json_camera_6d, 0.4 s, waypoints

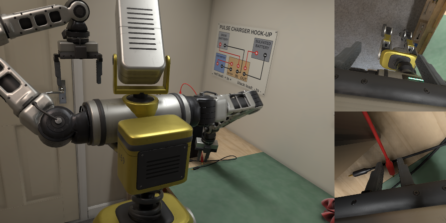R 184 251 1452, -15 84 52, 99 14 7, 28. L -277 -98 869, -7 93 35, 89 -10 45, 110. Base. Camera 754, 7 -93 -35
{"right": {"position": [0.184, 0.251, 1.452], "rotation": [0.016, -0.525, 0.851, 0.988, 0.139, 0.068], "gripper": 0.028}, "left": {"position": [-0.277, -0.098, 0.869], "rotation": [-0.451, -0.348, 0.822, 0.889, -0.099, 0.446], "gripper": 0.110}, "base": [0.000, 0.000, 0.000]}

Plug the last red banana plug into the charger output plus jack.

{"right": {"position": [0.184, 0.251, 1.452], "rotation": [0.015, -0.525, 0.851, 0.988, 0.140, 0.068], "gripper": 0.000}, "left": {"position": [-0.277, -0.098, 0.869], "rotation": [-0.451, -0.348, 0.822, 0.889, -0.099, 0.446], "gripper": 0.110}, "base": [0.000, 0.000, 0.000]}
